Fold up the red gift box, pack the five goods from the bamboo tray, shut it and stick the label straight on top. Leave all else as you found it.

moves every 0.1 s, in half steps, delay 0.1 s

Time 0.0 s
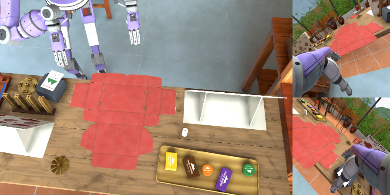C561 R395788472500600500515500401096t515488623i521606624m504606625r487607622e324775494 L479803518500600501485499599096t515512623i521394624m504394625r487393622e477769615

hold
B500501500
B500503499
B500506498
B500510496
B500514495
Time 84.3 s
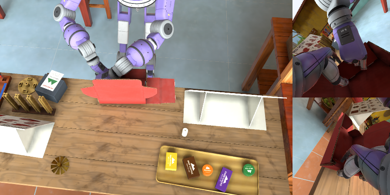C561 R437827454474593475593516466014t513532624i516576625m506546563r490543555e388780534 L443816438492598483600508498037t514489625i515418625m506456574r490460566e518772498

Rt502511497i500495500
hold
hold
Rt502511497 L506474499t500504500i501506501
L506446499t500508499i501501501
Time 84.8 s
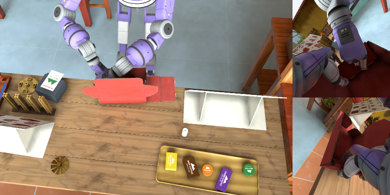C561 R437827454474593475593517466015t513532624i516577625m506546563r490543555e388780534 L443815438492598483600508498037t514489625i515419625m506456574r490460566e518772498

Rt503511497 L504456498i501496501
R498506500i500495500 Li500489500
L500500500i499490499
hold
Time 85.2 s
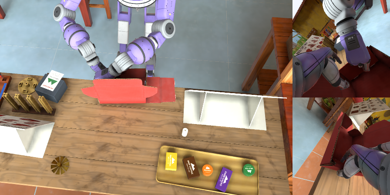C561 R437827454474593475593517466015t514532624i516577625m506546563r490543555e387780534 L444808437493598483600507498046t514497624i516415626m506456574r490460566e520770497

Li499496500
Lt501502501i500496500
Lt500506501i500492500
Lt500511500i500488499
Lt500512498i500488498
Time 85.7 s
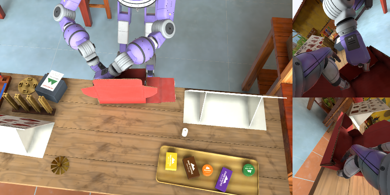C561 R437827454474593475593517466015t514532624i515577625m506546563r490543555e387780534 L444808438493598483600507498053t515500625i515406626m506456574r490460566e520770497

hold
Lt500505499
Lt500502500
Rt504511497
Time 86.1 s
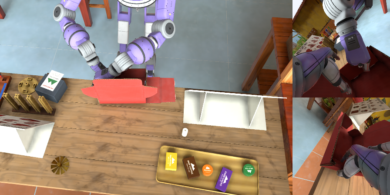C561 R437827454474593475593517466015t514532624i515577625m506546563r490543555e387780534 L444808438493598483600507498070t515512623i515397624m506456574r490460566e520770497

hold
L496502498500500502500t500496501i500504501
L484502497501500508500t500491502i500510501
L472502497501500516500t500489501i500511500
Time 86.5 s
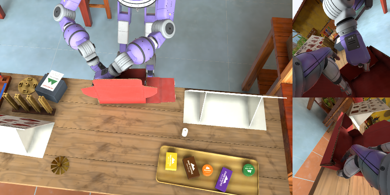C561 R437827454474593475593517466015t514531624i515577625m506546563r490543555e387780534 L443808437492598483600508498069t515511623i515398625m506456574r490460566e519770497

L466504497502500518500t500488500i500508499
L466504497502502518500t500490496i500508491
L467502495502502518500t500490490i501512483
L467502495502500518500t501488483i501510484e484494499
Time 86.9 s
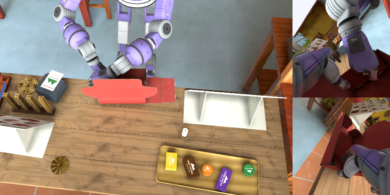C561 R437827454474593475593517466015t514531624i515577625m506546563r490543555e387780534 L436808437480597485598520498047t515496624i515412624m506456574r490460566e515770498

L468502497502500518500t501490486i500502493e490490497
L468502497500500518500t500495492i500502497e486490497
L470504497500500518500t499500500i500501499e482492496
L474508496501502516500t499496501i501507497m500500499r500500498e480490498
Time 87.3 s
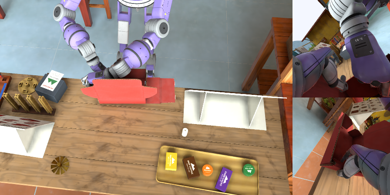C561 R437827454474593475593517466015t514531624i515577625m506546563r490543555e387779534 L429809436467593486594533498030t516484608i516421609m506456574r490460566e512768498

L482522498t500498499i500501500m500500501r500499500e480490498
L492528497500500504500t501495498i501505499m500500499r500500499e484492499
L496526498t501501498i500498500m500500501r500500501e488494501
L498522500i500498500e490494501
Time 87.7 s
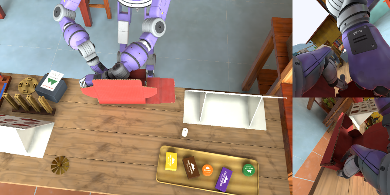C561 R437827454474593475593517466015t514531624i515577625m506546563r490543555e387780534 L424812436460591487592540497025t516481607i516426607m506456574r490460565e507766497

L500522500e492496501
L502526500e492500503
Le494504505
L502526502t500503501
